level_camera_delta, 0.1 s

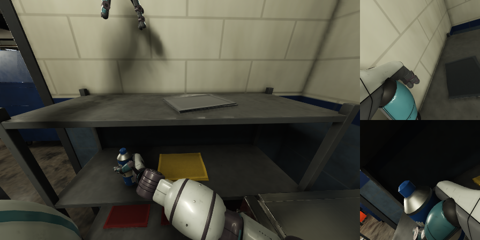R -303 442 458, -93 34 13, 14 2 99, 17, tips 22 41 151, 30 86 152, 7 70 153. L -206 -173 565, 0 100 0, -67 0 -74, 119, tips 21 14 152, 30 -130 154, 6 -130 154. Head 42 23. Camera 1352, 0 39 92, 100 0 0

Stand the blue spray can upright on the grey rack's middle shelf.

R500504500500500499485t503518495i500494500m500494498 L500500499
